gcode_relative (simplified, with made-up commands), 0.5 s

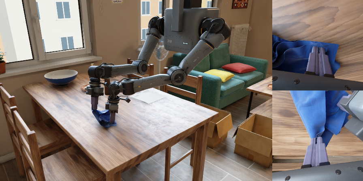R 647 -130 103, 21 14 -97, -34 94 6, 2. L 574 -60 16, 11 -6 -99, 48 88 0, 3. Base. Camera 1178 957 658, -57 -74 -36, -79 62 -2

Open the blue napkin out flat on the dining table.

T1 G91 G1 X1.0 Y-1.8 Z12.0 A0.0 B-1.8 C-2.0 S1.3
T2 G91 G1 X8.2 Y12.1 Z21.9 A-0.9 B-2.0 C3.0 S0.0
